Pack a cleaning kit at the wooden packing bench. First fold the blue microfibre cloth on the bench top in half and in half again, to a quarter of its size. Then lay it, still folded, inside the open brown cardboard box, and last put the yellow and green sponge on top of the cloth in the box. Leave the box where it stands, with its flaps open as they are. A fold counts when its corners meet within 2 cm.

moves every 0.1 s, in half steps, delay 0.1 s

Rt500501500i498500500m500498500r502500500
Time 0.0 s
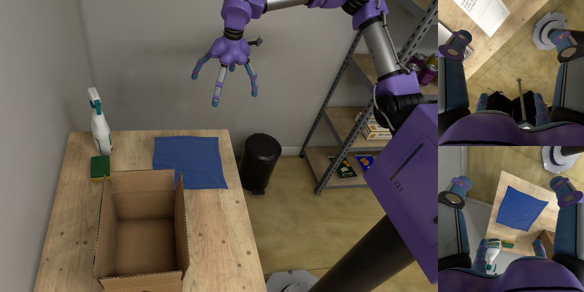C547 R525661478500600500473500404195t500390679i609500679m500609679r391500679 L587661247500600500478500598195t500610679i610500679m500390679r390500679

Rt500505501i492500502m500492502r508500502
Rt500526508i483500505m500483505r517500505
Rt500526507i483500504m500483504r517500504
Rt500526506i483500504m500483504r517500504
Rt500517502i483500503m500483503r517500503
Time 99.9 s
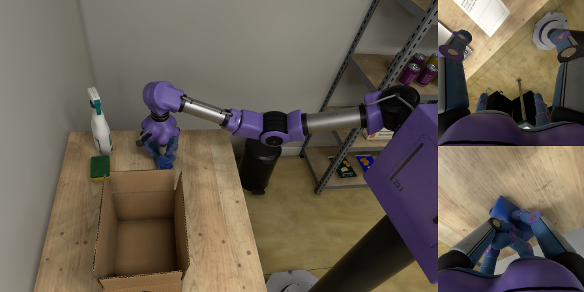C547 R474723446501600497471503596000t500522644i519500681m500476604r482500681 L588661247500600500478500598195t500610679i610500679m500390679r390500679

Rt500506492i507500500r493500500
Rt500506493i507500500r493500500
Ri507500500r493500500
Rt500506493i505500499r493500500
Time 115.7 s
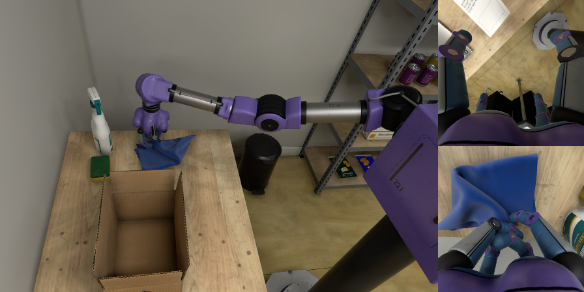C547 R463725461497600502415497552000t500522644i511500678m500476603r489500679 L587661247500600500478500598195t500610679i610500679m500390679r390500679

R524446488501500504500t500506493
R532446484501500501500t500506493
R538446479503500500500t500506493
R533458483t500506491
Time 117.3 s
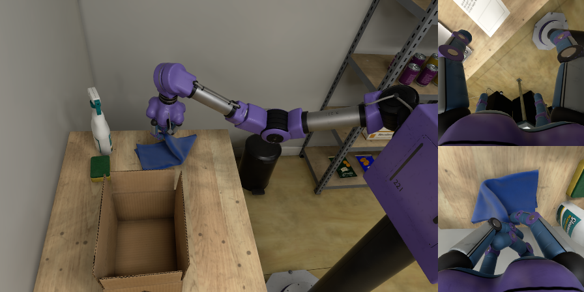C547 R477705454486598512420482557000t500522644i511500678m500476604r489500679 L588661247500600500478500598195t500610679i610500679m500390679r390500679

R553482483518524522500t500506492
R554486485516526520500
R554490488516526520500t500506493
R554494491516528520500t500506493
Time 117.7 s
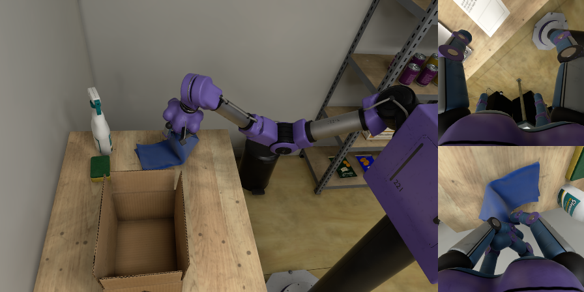C547 R488701452473592527436461566000t500522645i510500678m500476603r489500679 L587661247500600500478500598195t500610679i610500679m500390679r390500679

R550500497515530516500
R547506503514532515500t500506491
R542516507514534515500
R539522507511534515500t500506491
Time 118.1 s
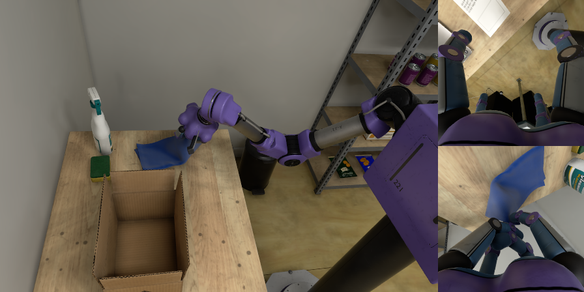C547 R498701452469585543457447573000t500522644i510499678m500476604r489500679 L587661247500600500478500598195t500610679i610500679m500390679r390500679

R525518504508522509500t500506491
Rt500506492
R501500501503502500500
Rt500506493
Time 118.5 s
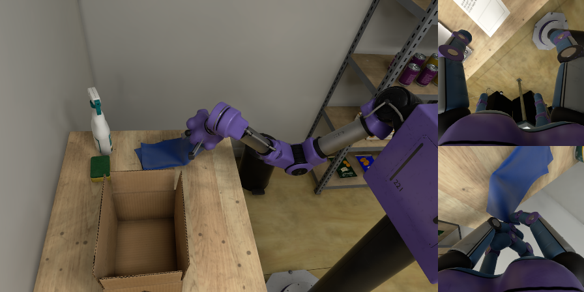C547 R502704453470581551470441575000t500522644i510499678m500476603r489500679 L587661247500600500478500598195t500610679i610500679m500390679r390500679

Rt500506493
hold
Rt500506491
hold
R506510503500500497500t500506491
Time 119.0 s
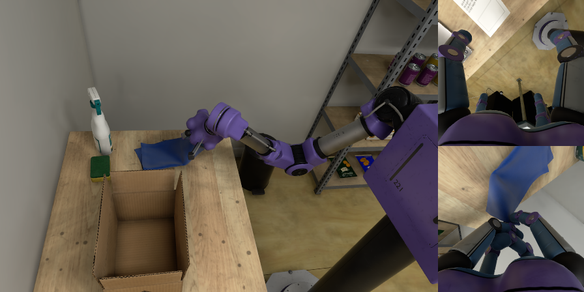C547 R502703453470580551470441575000t500522644i510499678m500476604r489500679 L588661247500600500478500598195t500610679i610500679m500390679r390500679

R519528512502498493500t500506491
R529540525502498490500t500506492
R521544538500498492500
R510542546496498493500t500506493
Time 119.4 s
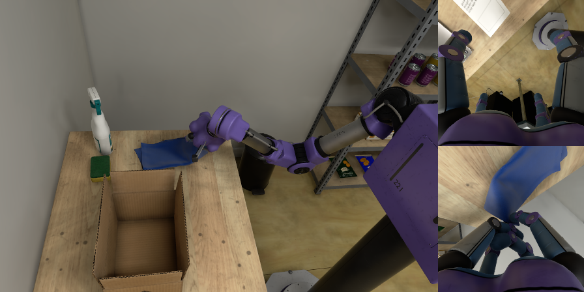C547 R507711458474581552466442574000t500522645i510499678m500476603r489500679 L587661247500600500478500598195t500610679i610500679m500390679r390500679

R501540551495498494500t500506494
R498536554493500496500t500506493
R497536552492500494500t500506491
R494534549492500494500t500506491
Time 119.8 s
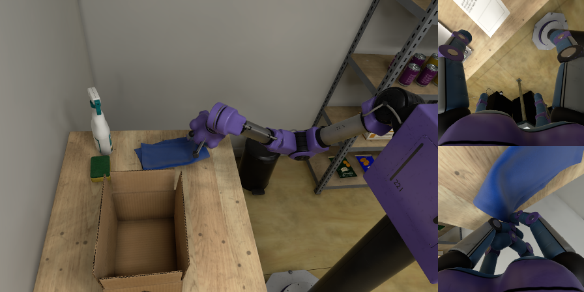C547 R507719469477585548463447576000t500522645i510499678m500476604r489500679 L587661247500600500478500598195t500610679i610500679m500390679r390500679

R493532545490500495500t500506491
R494532541489500497500t500506491
R493532537489500497500t500506492m500499506
R493524525492500497500
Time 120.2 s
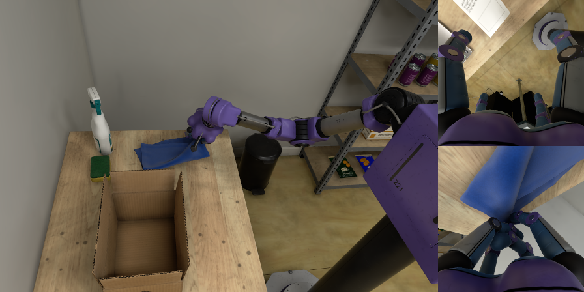C547 R506726477480589542462454580000t500522644i510499678m500476603r489500679 L588661247500600500478500598195t500610679i610500679m500390679r390500679

R495512513t500506493
Rt500506494
Rt500506493
Rt500506491
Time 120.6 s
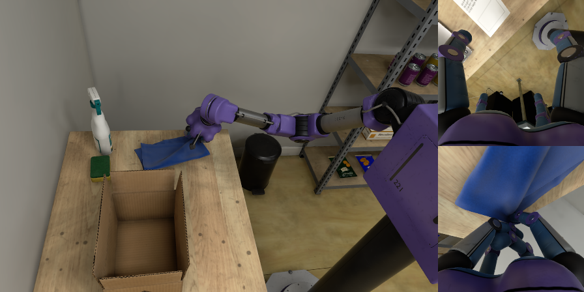C547 R505728479481590540461455581000t500522645i510499678m500476604r489500679 L587661247500600500478500598195t500610679i610500679m500390679r390500679

Rt500506491i507501501r493500501
Rt500506491
Rt500506491r493500501
Ri507500500r493500500
Rt500506492i507500500r493500500
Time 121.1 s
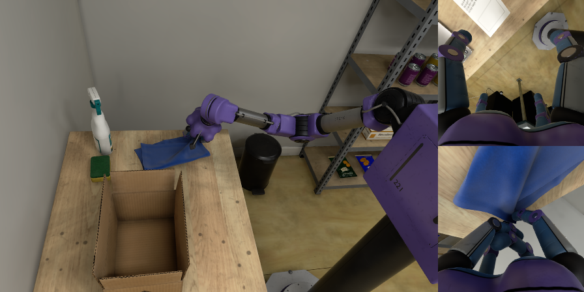C547 R505728479481589540461455581000t500522644i517500679m500476603r482500679 L587661247500600500478500598195t500610679i610500679m500390679r390500679

Rt500506493i507500500r493500500
Rt500506494
Rt500506493i503500500
Rt500506491
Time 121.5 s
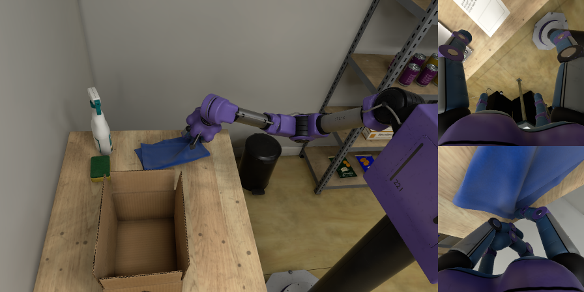C547 R505728479481589540461455581000t500522645i524500679m500476604r475500679 L587661247500600500478500598195t500610679i610500679m500390679r390500679

Rt500506491
hold
Rt500506491
hold
R506500503494500497500
R514502509481500491500
R519500518471498486500t500506492
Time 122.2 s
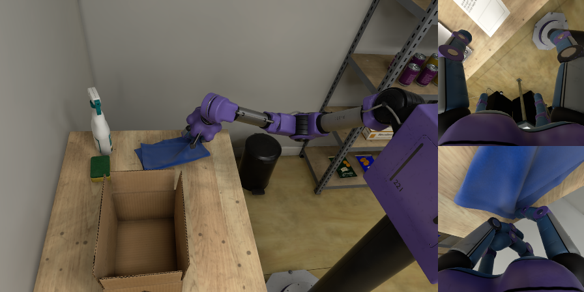C547 R506728479483592535460461583000t500522644i524500679m500476603r475500679 L587661247500600500478500598195t500610679i610500679m500390679r390500679

R522496521468496483500t500506492
R519484515469488485500t500506493
R510466507476478486500t500506494
R500456500483470488500t500506494
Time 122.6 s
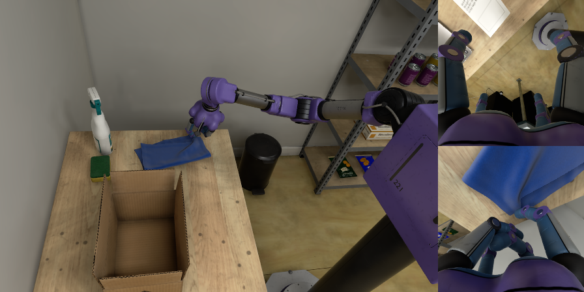C547 R510725482491598515450482585000t500522646i524500679m500475603r475500679 L588661247500600500478500598195t500610679i610500679m500390679r390500679

R490460495489466491500t500506494
R483468491493464496500
R476472486494464497500
R471478483497464497500t500506490
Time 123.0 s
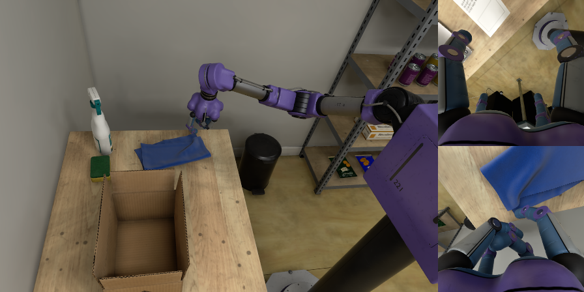C547 R507717480493599507429490570000t500522647i524500679m500476604r475500679 L588661247500600500478500598195t500610679i610500679m500390679r390500679

R471482483497464497500
R472484485499462499500
R472486485500462500500
R468490483500464500500
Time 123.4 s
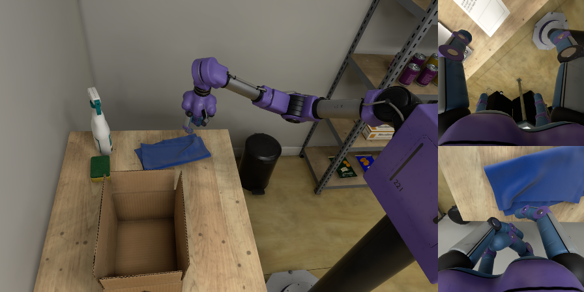C547 R501714476493600504412492547000t500522645i524500679m500476603r475500679 L588661247500600500478500598195t500610679i610500679m500390679r390500679

R468492483500464500500t500506493
R468492483500464500500t500506494
R467494482501464501500
R465496483501464501500
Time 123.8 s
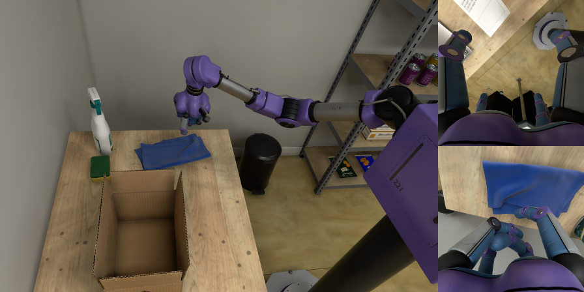C547 R494712473492600501403492522000t500522647i524500679m500476603r475500679 L588661247500600500478500598195t500610679i610500679m500390679r390500679

R462498483500464500500t500506490
R462496483501464501500
R462498483501464501500
R461500485501464501500t500506492
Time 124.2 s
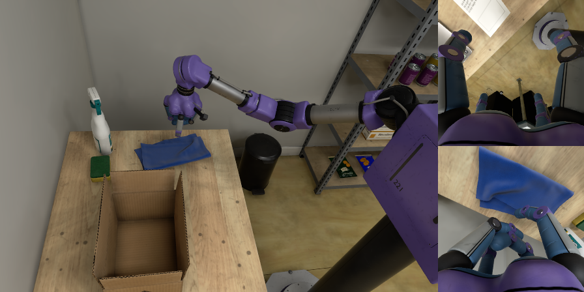C547 R486712469492600499400492495000t500522645i524500679m500476603r475500679 L588661247500600500478500598195t500610679i610500679m500390679r390500679

R459504486500464503500t500506493
R461504485500464503500t500506493
R461506485500462503500t500506494
R459506486500462503500
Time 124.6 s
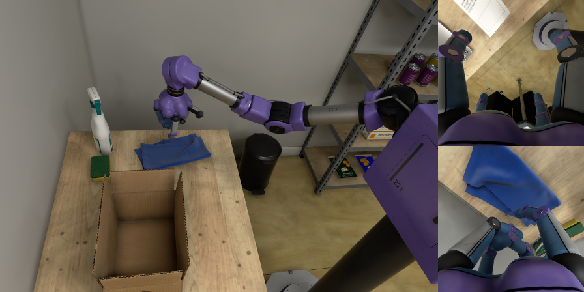C547 R477713466493600496406492468000t500522647i524500679m500475603r475500679 L588661247500600500478500598195t500610679i610500679m500390679r390500679

R458510487501464504500
R458510487500464506500t500506490
R458514487500464506500
R459516489498464504500
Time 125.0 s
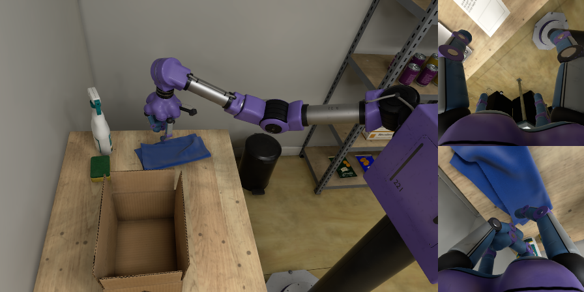C547 R469715463492599494418490444000t500522645i524500679m500476603r475500679 L587661247500600500478500598195t500610679i610500679m500390679r390500679

R459518492497464506500t500506492
R459520492498466507500t500506493
R461522493498466507500t500506493
R470520495498472507500t500506494
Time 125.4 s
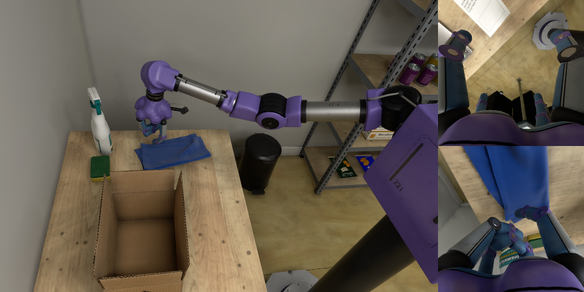C547 R460719461492599489436486424000t500522647i524500679m500475603r475500679 L587661247500600500478500598195t500610679i610500679m500390679r390500679

R485510498500486506500t500506493
hold
R499500501501500501500t500506490
hold
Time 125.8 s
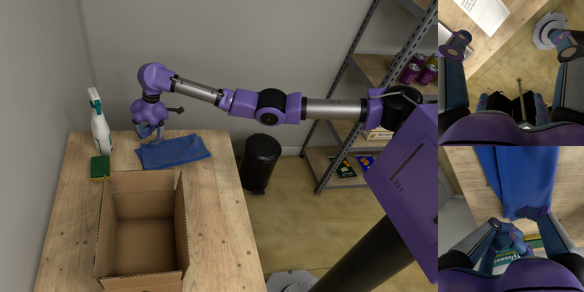C547 R458721460491599489441485420000t500522646i524500679m500476603r475500679 L587661247500600500478500598195t500610679i610500679m500390679r390500679

R499500501
Rt500506492
Rt500506493
R500508500499500501500t500506493
R501524499496498501500t500506494
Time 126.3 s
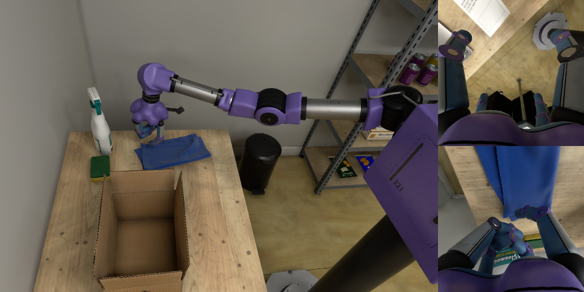C547 R458721460490599489441485420000t500522646i524500679m500475603r475500679 L587661247500600500478500598195t500610679i610500679m500390679r390500679

R503534497496498501500t500506493
R501534499496498501500
R500530500t500506490
R501526501497500503500
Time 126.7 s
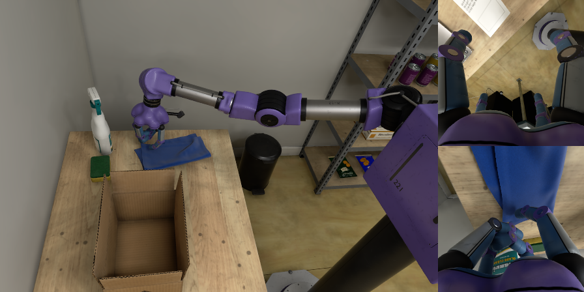C547 R459727460490598485443482420000t500522647i524500679m500476603r475500679 L587661247500600500478500598195t500610679i610500679m500390679r390500679

R500520500497500503500t500506491
R501512501
Rt500506493
R500504500t500506493
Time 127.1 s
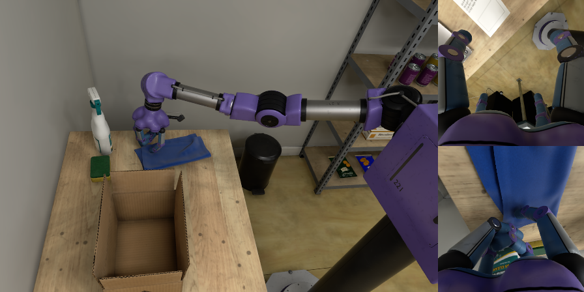C547 R459730460489598484443480420000t500522646i524501678m500475603r475500679 L588661247500600500478500598195t500610679i610500679m500390679r390500679

Rt500506494
Rt500506493
R500504500
R500508500t500506491
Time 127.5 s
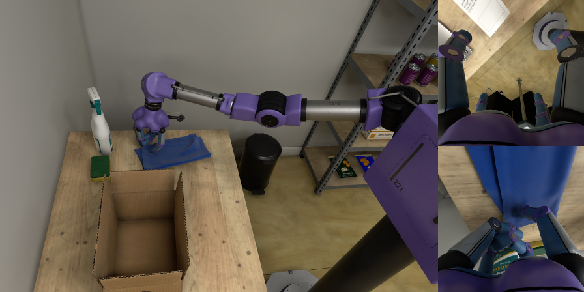C547 R459730460489598484443480420000t500522647i524501678m500476603r475500679 L588661247500600500478500598195t500610679i610500679m500390679r390500679

R500510500t500506491
Rt500506491
hold
hold
Rt500506493i493499500r507500500
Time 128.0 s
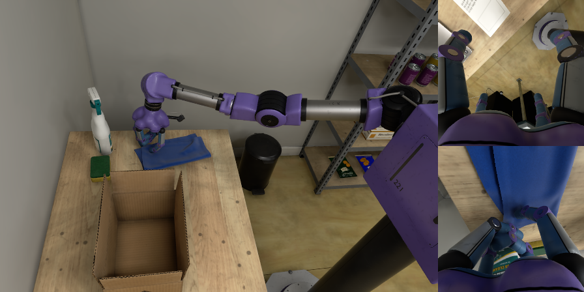C547 R458730460489598484443480420000t500522646i524501678m500475603r476500679 L588661247500600500478500598195t500610679i610500679m500390679r390500679

Rt500506494
Rt500506493i493499500r507500500
Ri493499499r507499499
Rt500506490i493499499r507499499
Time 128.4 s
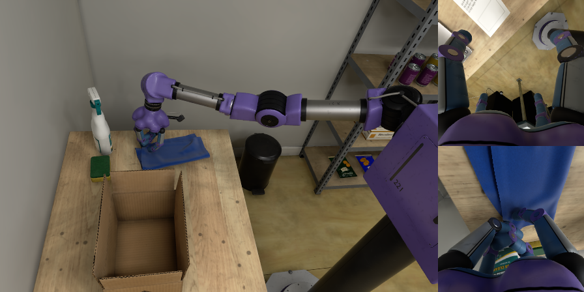C547 R458731460488598484443480420000t500522647i516501677m500476603r483501679 L588661247500600500478500598195t500610679i610500679m500390679r390500679

Ri493499499r508499498
Rt500506491i493499499r509500497
Ri493499498r508500497
Rt500506493i494499498
hold
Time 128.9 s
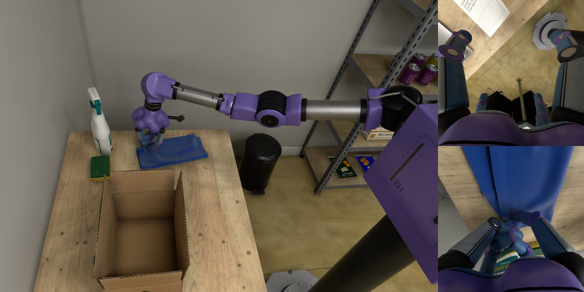C547 R458730460488598484443480420000t500522645i511501678m500476603r488500679 L588661247500600500478500598195t500610679i610500679m500390679r390500679

Rt500506491
hold
R501506499
R502488496501496499500t500506491
R500470489506494497500t500506492
R499454482507492496500
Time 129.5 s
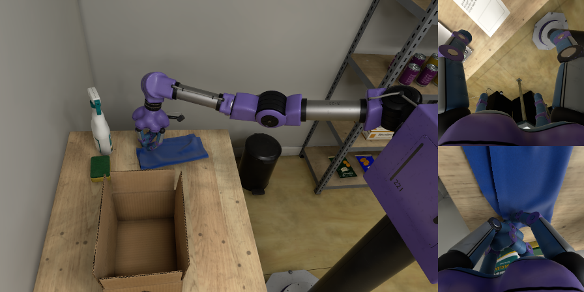C547 R459729460489598484444481419000t500522644i510501678m500476603r488500679 L587661247500600500478500598195t500610679i610500679m500390679r390500679

R499450476507490496500t500506494
R500450473504490496500
R501454469504490496500
R501472477t500506491
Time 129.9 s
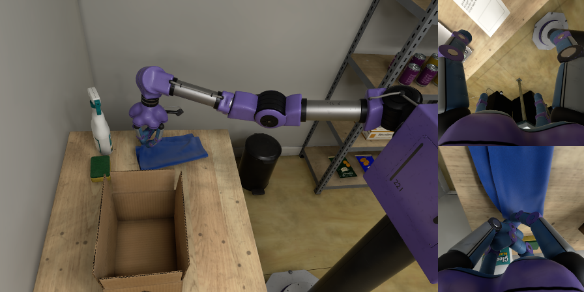C547 R458718455492599488449486415000t500522646i510500678m500476603r488500679 L587661247500600500478500598195t500610679i610500679m500390679r390500679

hold
R500500500
Rt500506491
Rt500506492
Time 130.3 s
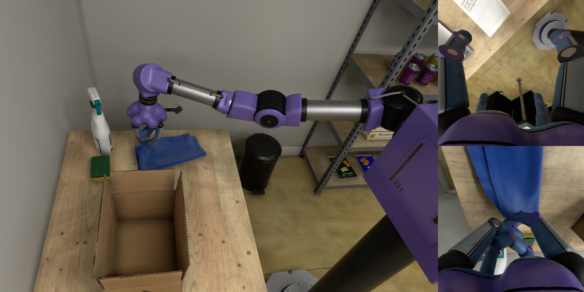C547 R459716452494599489451487414000t500522644i510500678m500476603r488500679 L587661247500600500478500598195t500610679i610500679m500390679r390500679

hold
R500504500t500506494
R497520500497500503500
R497540500493500504500
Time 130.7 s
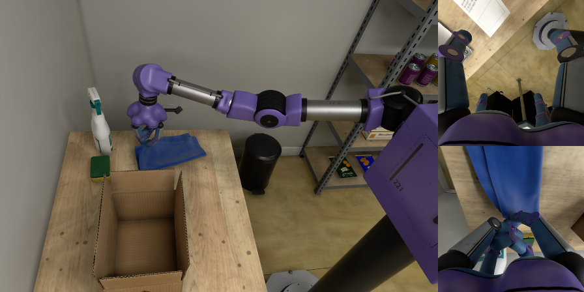C547 R458719452493599488451486414000t500522646i510500678m500476603r488500679 L588661247500600500478500598195t500610679i610500679m500390679r390500679

R497546503493500504500t500506491
R497540503493500504500
R499536501494500505500
R498532504494500505500t500506491
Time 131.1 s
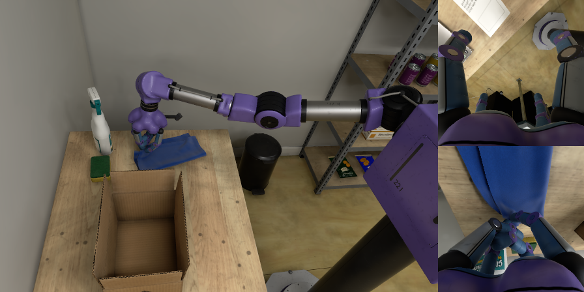C547 R458727452490598483451481415000t500522645i510500678m500476603r488500679 L588661247500600500478500598195t500610679i610500679m500390679r390500679

R500520503
Rt500506493
hold
Rt500506494
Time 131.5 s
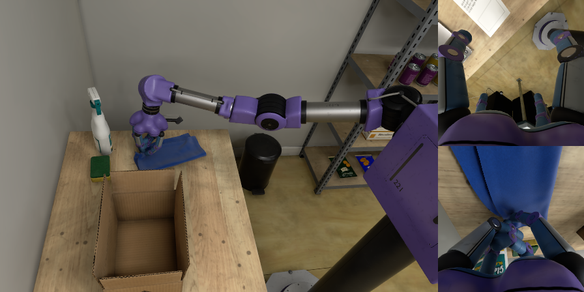C547 R458729453489598482452479415000t500522646i510500678m500476603r488500679 L587661247500600500478500598195t500610679i610500679m500390679r390500679

Ri507500501r493500501
Rt500506491
Rt500505492r493500501
Rt500505492i507500501r493500501
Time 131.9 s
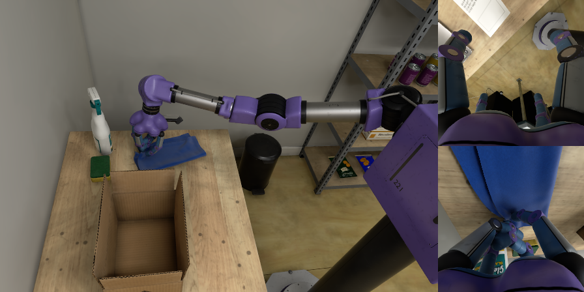C547 R458729453489598482452479415000t500522645i516500679m500476603r483500680 L587661247500600500478500598195t500610679i610500679m500390679r390500679

Rt500506491i507500500r493500500
Ri507500500r493500500
Rt500506492i506500500r496500499
Rt500506493
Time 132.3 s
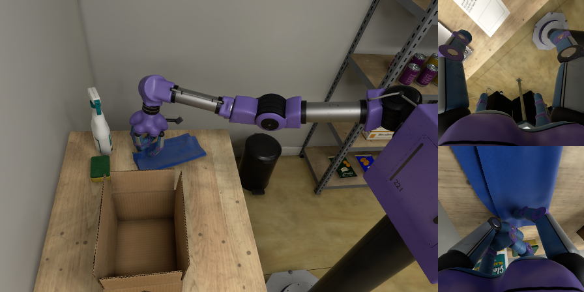C547 R458729453489598482452479415000t500522645i523500678m500476602r476500679 L587661247500600500478500598195t500610679i610500679m500390679r390500679

Rt500506494
Rt500506494
hold
hold
Rt500506490
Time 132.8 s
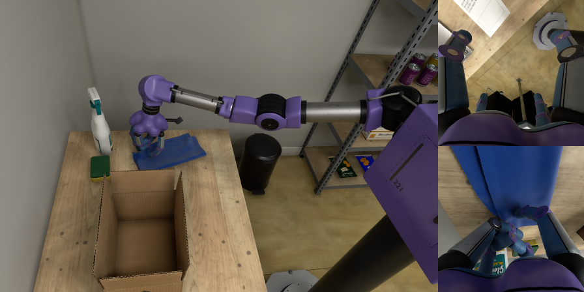C547 R458729453489598482452479415000t500522647i525500678m500476603r475500679 L587661247500600500478500598195t500610679i610500679m500390679r390500679

R500496500500502500500
R503472500503508497500
R510448502506516495500t500506492
R527440508507522493500t500506493
R545450519509524492500t500506493
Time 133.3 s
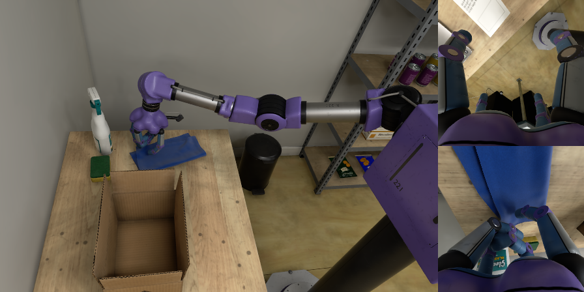C547 R459722453489598485444482419000t500522645i525500679m500475602r475500679 L588661247500600500478500598195t500610679i610500679m500390679r390500679

R558464530509524492500t500506494
R568476535507524490500
R576488541505524490500
R579496547505524490500t500506490
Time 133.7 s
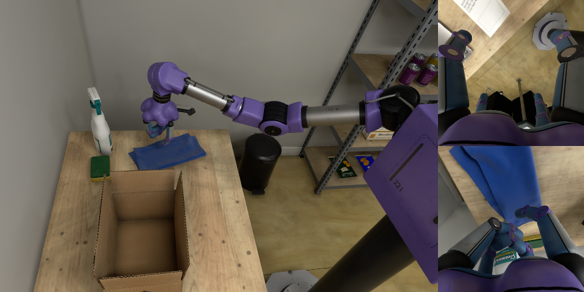C547 R472714459492599493430489429000t500522647i525500679m500476603r475500679 L587661247500600500478500598195t500610679i610500679m500390679r390500679

R583504551505524490500t500506491
R583510551505524490500
R583518551503524489500t500506492
R580524548505524487500t500506492
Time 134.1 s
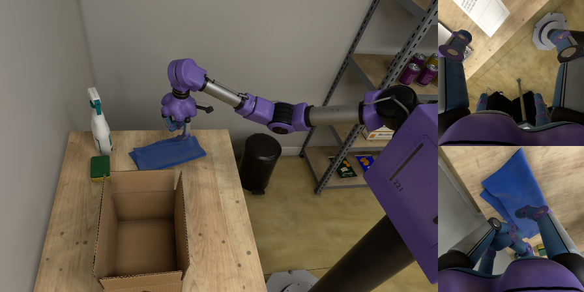C547 R490715469495600498418495443000t500522646i525500679m500476603r475500679 L588661247500600500478500598195t500610679i610500679m500390679r390500679

R574528541505522487500t500506493
R561528533503520489500
R538520520500512492500t500506493
hold
